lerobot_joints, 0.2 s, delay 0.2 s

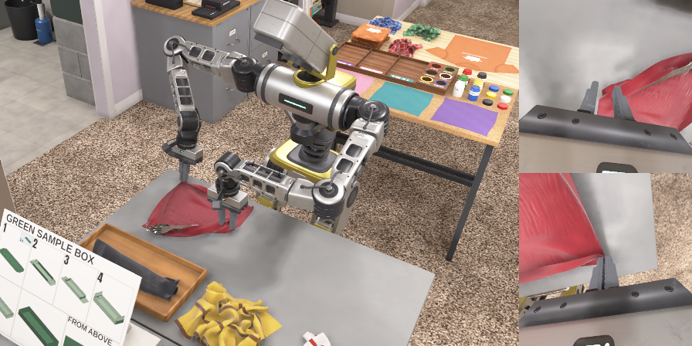R joints 70 93 -108 139 -128 59 -128, 256 -327 842, 17 1 -99, 8 -100 0, 2. L joints 71 9 -85 93 72 -93 87, 387 -34 890, -1 0 -100, 8 -100 0, 26. Torso joints 431. Base. Camera 1328 688 1952, -67 -44 -59, -58 81 5
{"right_j1.pos": 70.2, "right_j2.pos": 93.3, "right_j3.pos": -108.4, "right_j4.pos": 138.8, "right_j5.pos": -128.4, "right_j6.pos": 58.9, "right_j7.pos": -128.3, "right_grip.pos": 1, "left_j1.pos": 70.9, "left_j2.pos": 8.9, "left_j3.pos": -84.7, "left_j4.pos": 92.6, "left_j5.pos": 71.6, "left_j6.pos": -93.1, "left_j7.pos": 86.8, "left_grip.pos": 24, "t1.pos": 431.4, "forward.pos": 0.0, "left.pos": 0.0, "turn_left.pos": 0.0}

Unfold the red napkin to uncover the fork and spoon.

{"right_j1.pos": 70.1, "right_j2.pos": 93.3, "right_j3.pos": -108.4, "right_j4.pos": 138.8, "right_j5.pos": -128.4, "right_j6.pos": 58.9, "right_j7.pos": -128.3, "right_grip.pos": 0, "left_j1.pos": 69.4, "left_j2.pos": 5.7, "left_j3.pos": -85.9, "left_j4.pos": 93.0, "left_j5.pos": 70.0, "left_j6.pos": -93.0, "left_j7.pos": 90.5, "left_grip.pos": 22, "t1.pos": 431.4, "forward.pos": -0.2, "left.pos": 0.0, "turn_left.pos": 0.0}
